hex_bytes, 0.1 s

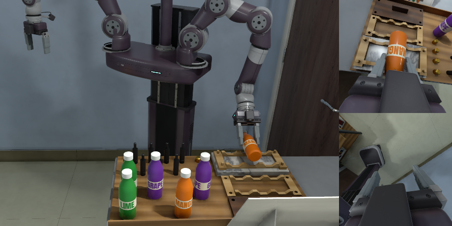R -585 435 1494, 0 100 0, -89 0 46, 94. L 329 654 1091, 4 71 -70, -100 -1 -7, 52. Base. Camera 752, 2 44 90, 100 -4 0

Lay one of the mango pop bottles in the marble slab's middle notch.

8008008008008008000007D17FE82E8198157F18E2800800800
